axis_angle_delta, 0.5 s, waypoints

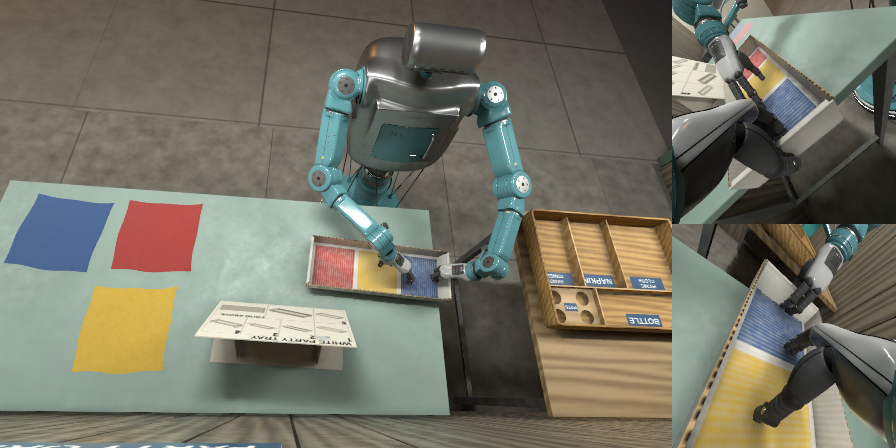R 551 -3 815, 7 -1 -100, 43 90 2, 96, tips 16 -9 122, 21 105 124, 4 106 125. L 566 180 821, 1 10 -99, 8 99 10, 29, tips 15 -25 124, 21 -69 126, 4 -69 126. Base. Camera 960 -376 2076, -42 11 -90, 0 99 13

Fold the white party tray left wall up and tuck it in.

right position: -0.4 -0.4 -1.7; rotation: -0.72 0.69 0.05 2.4; gripper: 8.5; thumb: 0.0 0.2 0.1; index: 0.0 0.0 0.0; middle: 0.2 -0.6 0.2
left position: 0.2 0.4 -0.1; rotation: -1.00 0.06 -0.03 4.6; gripper: 1.0; thumb: 0.0 -0.9 0.0; index: 0.0 0.1 0.0; middle: 0.0 -0.1 0.0
base: 0.0 0.0 0.0
